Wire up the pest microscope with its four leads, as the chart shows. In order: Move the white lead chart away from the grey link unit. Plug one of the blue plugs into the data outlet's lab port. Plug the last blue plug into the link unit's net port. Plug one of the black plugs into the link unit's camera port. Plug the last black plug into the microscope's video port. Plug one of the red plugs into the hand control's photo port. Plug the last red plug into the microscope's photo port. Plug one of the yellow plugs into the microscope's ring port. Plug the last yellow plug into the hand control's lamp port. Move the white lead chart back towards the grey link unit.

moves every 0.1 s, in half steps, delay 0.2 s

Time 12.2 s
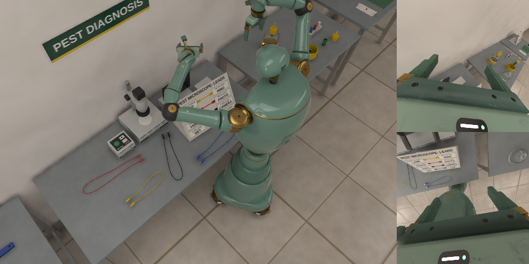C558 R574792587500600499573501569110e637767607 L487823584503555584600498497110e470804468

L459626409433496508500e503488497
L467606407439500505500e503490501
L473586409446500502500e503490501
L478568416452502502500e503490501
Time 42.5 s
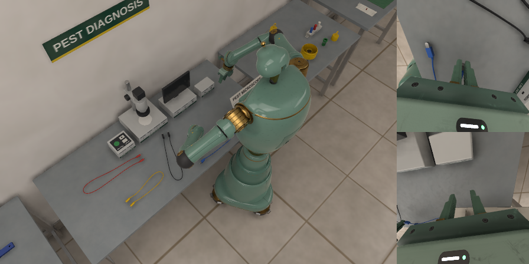C558 R538914606472596490561525575034e619833625 L497941503494599513454486588007e486855433

R455468409467480530500 L520456598526536508500
R455468410467482528500 L521454600527536506500
R459470418468484525500 L522456598526536504500
R469476435474488520500 L524456597527536501500
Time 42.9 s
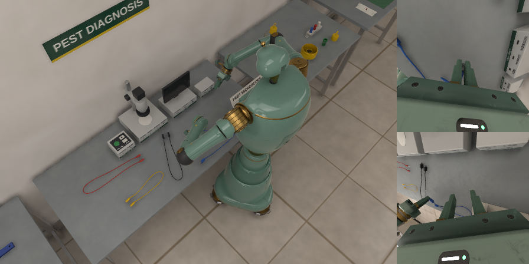C558 R529907587456582464540554574034e619841623 L501932524493594533480467592007e485860440

R477482453482490513500 L524454597528536499500e489504544
R487490471488494508500 L526452598528536499500e487502550
R493494485494498505500 L525454596527534497500
L526456593524534496500
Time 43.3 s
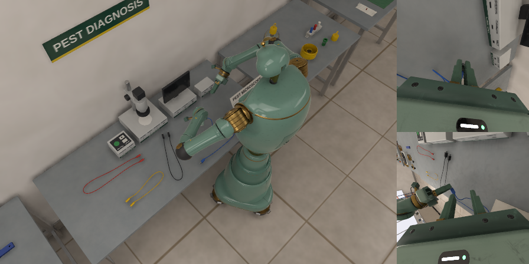C558 R523903574451569447527570566034e617847621 L505922546504586551505449586007e483862451

L525456590524534494500
L518464571519526494500
L513474549515518495500
L509484529510512498500
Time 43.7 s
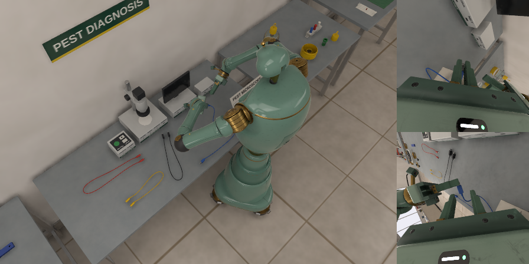C558 R522903573450567446526571565034e617847621 L510914563519577561522436574007e481862460

L506492513504506498500
L502496504
hold
L500500500
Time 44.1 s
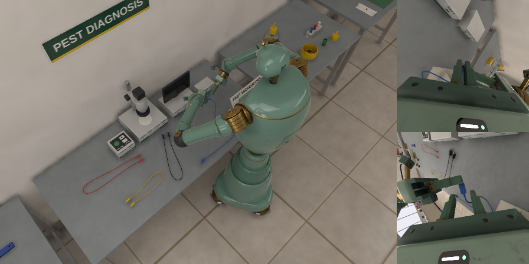C558 R522903573450567445526572565034e617847621 L512910571526572565528430566007e481862465

hold
R498502496
R491512489
R483524481
R477530478
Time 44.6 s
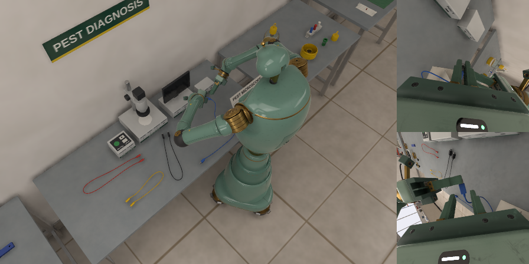C558 R522903573450567445526572565034e616848620 L512910571527572565527430566007e481862465

R479528477
R486520484500500500500
R492512493500500500466
hold
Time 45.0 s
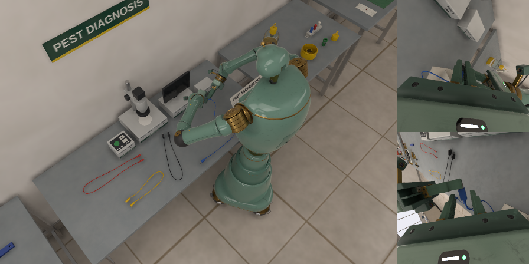C558 R518909569450567445526572565034e612851617 L512910571527572565527430566007e481862465

R499500498500500500500
R500500500
L502498499502500499519
hold
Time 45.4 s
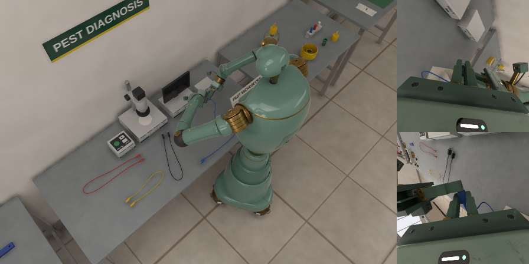C558 R517910568451567445525572565015e610852616 L512910571527572564527430566007e481862465

L499500498500500500500
hold
R503498501 L499496498
R517494510502502499500 L493480485
